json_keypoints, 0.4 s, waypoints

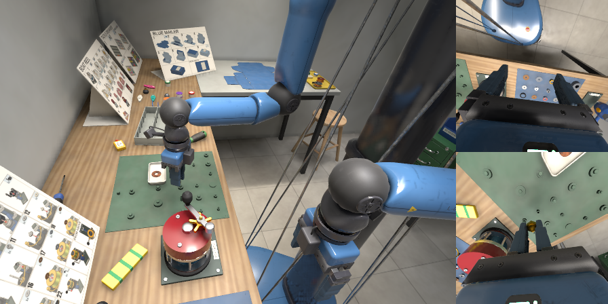R 397 -148 117, 1 0 -100, -44 -90 0, 19. L 159 202 192, 0 0 -100, 0 100 0, 94. Base. Camera 407 399 645, -22 -76 -61, -97 21 9
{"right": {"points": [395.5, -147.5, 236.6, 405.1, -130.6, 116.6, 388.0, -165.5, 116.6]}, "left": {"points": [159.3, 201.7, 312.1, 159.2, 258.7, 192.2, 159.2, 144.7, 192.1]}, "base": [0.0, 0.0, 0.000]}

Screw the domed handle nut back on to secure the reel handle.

{"right": {"points": [354.0, -79.9, 291.4, 354.4, -69.9, 171.4, 353.6, -89.9, 171.4]}, "left": {"points": [159.2, 201.8, 312.2, 159.2, 258.8, 192.2, 159.1, 144.8, 192.2]}, "base": [-0.1, 0.0, 0.000]}
